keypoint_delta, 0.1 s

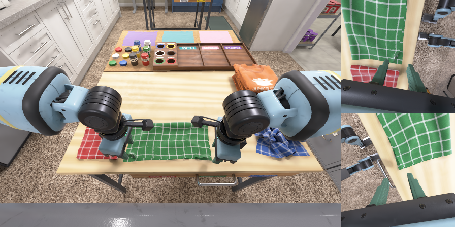R 147 427 167, 0 100 0, 17 0 99, 42. L -142 428 180, 0 100 0, -13 0 -99, 42. Base. Head 0 53. Camera 1271, 0 80 61, 100 0 0

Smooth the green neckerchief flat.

R501501501498500500502500500 L496508506502500500498500500 B500500500
